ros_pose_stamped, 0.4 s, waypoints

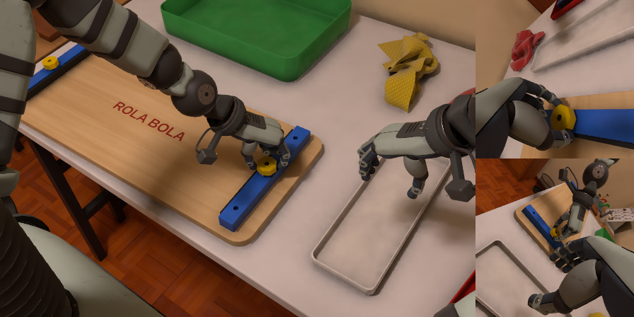R 488 -121 923, 0 0 -100, -2 100 0, 53, tips 12 6 104, 18 72 105, 3 72 105, -10 72 102. L 489 95 821, 2 -1 -100, -71 70 -2, 22, tips 7 -17 105, 17 -64 106, 5 -38 58, -9 -35 52. Base. Camera 39 -258 1485, 49 45 -75, 61 -79 -8
right_pose: {position: {x: 0.4882, y: -0.1208, z: 0.9228}, orientation: {x: 0.010, y: -1.000, z: -0.002, w: 0.001}}
right_gripper: {position: 0.0530}
right_thumb: {thumb_x: 0.0121, thumb_y: 0.0064, thumb_z: 0.1042}
right_index: {index_x: 0.0180, index_y: 0.0721, index_z: 0.1055}
right_middle: {middle_x: 0.0031, middle_y: 0.0720, middle_z: 0.1052}
right_ring: {ring_x: -0.0104, ring_y: 0.0723, ring_z: 0.1024}
left_pose: {position: {x: 0.4890, y: 0.0951, z: 0.8206}, orientation: {x: -0.385, y: 0.923, z: -0.010, w: 0.005}}
left_gripper: {position: 0.0217}
left_thumb: {thumb_x: 0.0072, thumb_y: -0.0165, thumb_z: 0.1048}
left_index: {index_x: 0.0168, index_y: -0.0636, index_z: 0.1058}
left_middle: {middle_x: 0.0051, middle_y: -0.0380, middle_z: 0.0579}
left_ring: {ring_x: -0.0086, ring_y: -0.0349, ring_z: 0.0520}
base: {forward: 0.0000, left: 0.0000, turn_left: 0.000}

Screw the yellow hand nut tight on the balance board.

right_pose: {position: {x: 0.4888, y: -0.1216, z: 0.9229}, orientation: {x: 0.015, y: -1.000, z: 0.004, w: 0.001}}
right_gripper: {position: 0.0528}
right_thumb: {thumb_x: 0.0122, thumb_y: 0.0065, thumb_z: 0.1042}
right_index: {index_x: 0.0180, index_y: 0.0720, index_z: 0.1055}
right_middle: {middle_x: 0.0031, middle_y: 0.0719, middle_z: 0.1053}
right_ring: {ring_x: -0.0104, ring_y: 0.0731, ring_z: 0.1015}
left_pose: {position: {x: 0.4888, y: 0.0945, z: 0.8217}, orientation: {x: -0.385, y: 0.923, z: -0.010, w: 0.005}}
left_gripper: {position: 0.0035}
left_thumb: {thumb_x: 0.0116, thumb_y: -0.0327, thumb_z: 0.1015}
left_index: {index_x: 0.0143, index_y: -0.0460, index_z: 0.1024}
left_middle: {middle_x: 0.0051, middle_y: -0.0381, middle_z: 0.0573}
left_ring: {ring_x: -0.0086, ring_y: -0.0349, ring_z: 0.0513}
base: {forward: 0.0005, left: 0.0002, turn_left: 0.000}
